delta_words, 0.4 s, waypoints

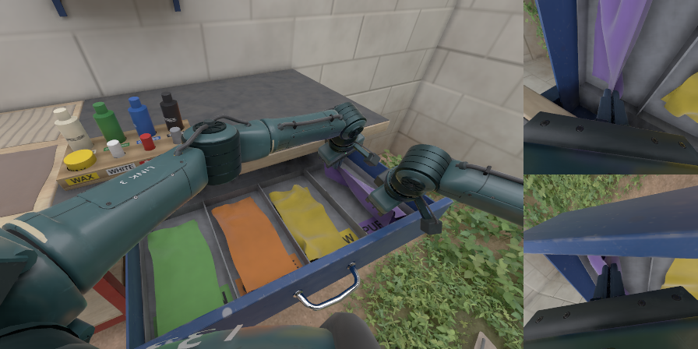R 298 414 364, 19 89 42, -84 37 -40, 2. L 223 415 522, 19 89 41, -84 36 -39, 2. Base. Head 19 41. Camera 1178, 0 66 75, 100 0 0

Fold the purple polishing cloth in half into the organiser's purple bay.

R left 24 down 26 near 11 tipnear 4 tipleft 9 close 2 L left 26 down 26 near 12 tipnear 4 tipleft 9 open 2 E501500
